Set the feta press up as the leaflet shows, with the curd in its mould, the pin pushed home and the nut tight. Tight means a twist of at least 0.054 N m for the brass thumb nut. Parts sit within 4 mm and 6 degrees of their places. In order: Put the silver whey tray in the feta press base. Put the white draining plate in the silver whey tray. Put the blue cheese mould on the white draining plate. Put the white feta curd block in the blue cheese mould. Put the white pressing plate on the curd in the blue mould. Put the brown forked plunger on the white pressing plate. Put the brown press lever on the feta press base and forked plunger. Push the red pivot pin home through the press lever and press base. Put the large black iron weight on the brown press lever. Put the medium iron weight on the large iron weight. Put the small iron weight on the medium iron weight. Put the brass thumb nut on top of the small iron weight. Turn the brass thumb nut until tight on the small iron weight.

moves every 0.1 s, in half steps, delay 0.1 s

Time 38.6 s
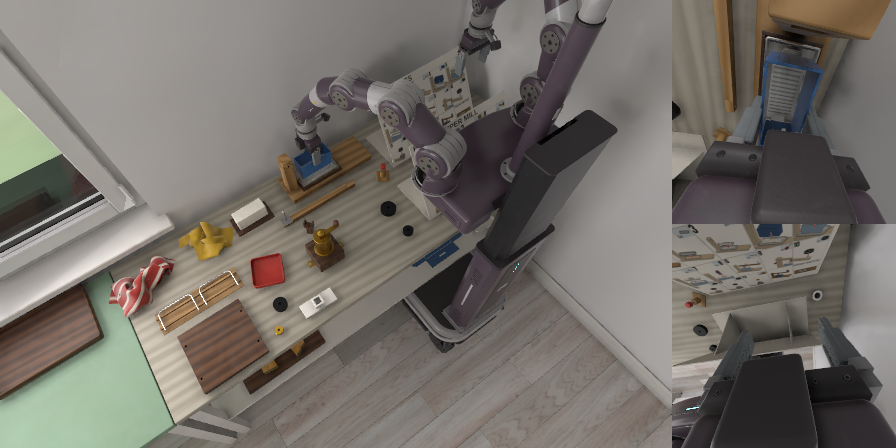C560 R592753544500600500583500556094e615646501 L453809500500600500444501583057e492703470

hold
hold
hold
hold
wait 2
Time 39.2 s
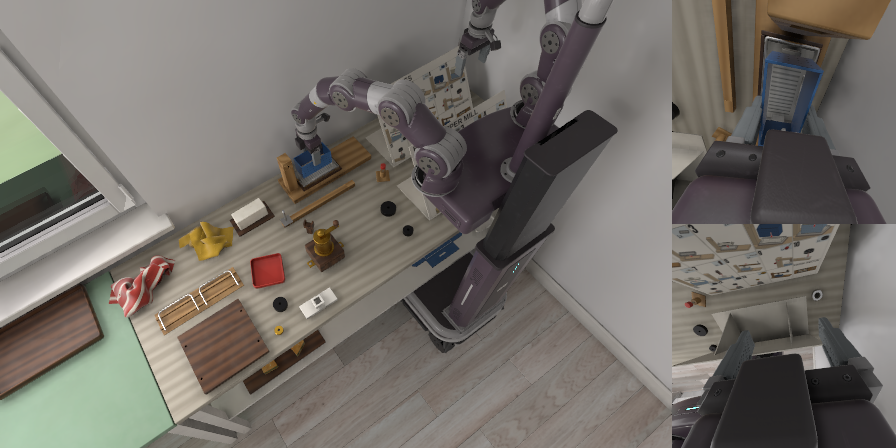C560 R592753543500600500583500556094e615646501 L453809500500600500444500583057e492703470

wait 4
L505502499493500503500
L507508497489502507500
L505508499490502506500
L506506501493500503500
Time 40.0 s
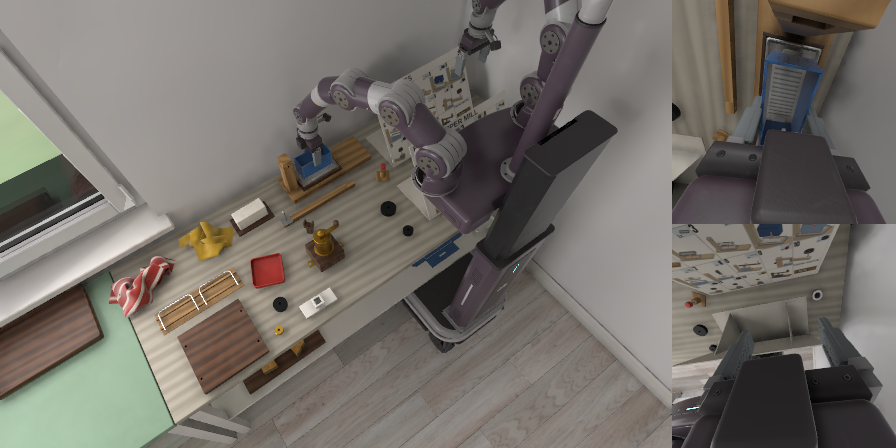C560 R592753543500600500583500556094e615646501 L453810500497600495445503583057e493704472

L511504504496500500500
L514504508495500497500
L508508507496500495500
L501514503498500492500
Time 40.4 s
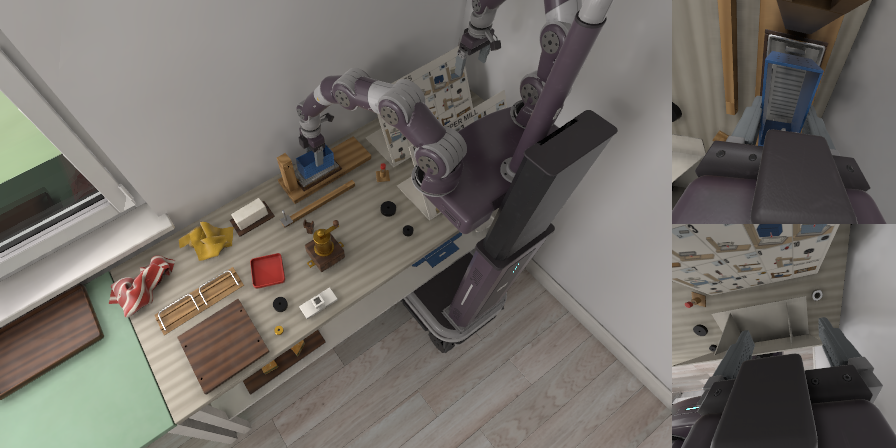C560 R592753543500600500583500556094e615646501 L455811501498600491445506583057e494706474

L495516497500498488500
L491516495502500489500
L491508499501500494500
L493502503503500499500
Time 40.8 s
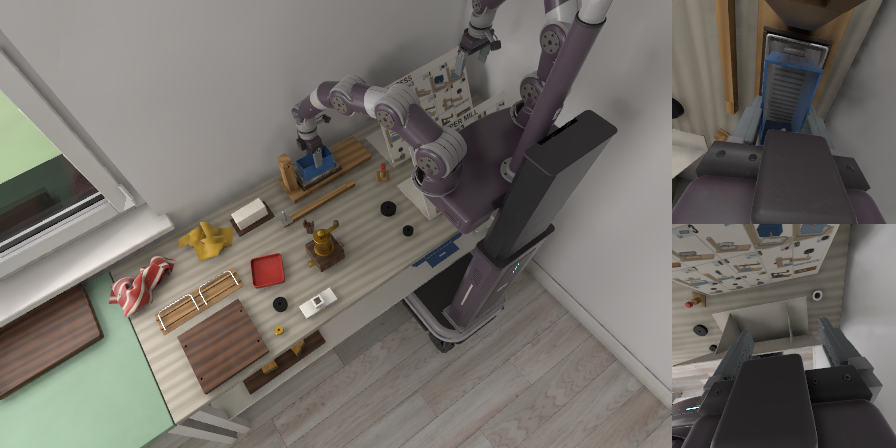C560 R592753544500600500583500556094e615646501 L454816501506599490445512583057e491713474

L500500500507500504500
L505502496514500508500
L507502492513500510500
L507502492509500508500
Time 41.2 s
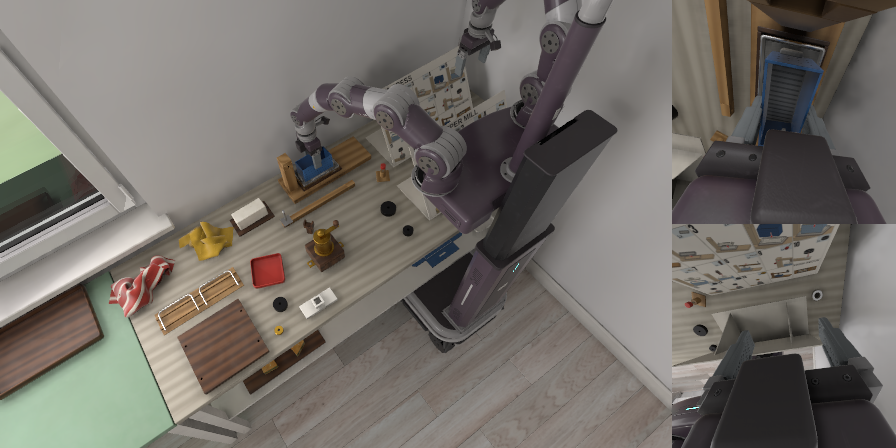C560 R592753544500600500583500556094e615646501 L453816501503600495445506583057e491711472

hold
L502498497
hold
hold
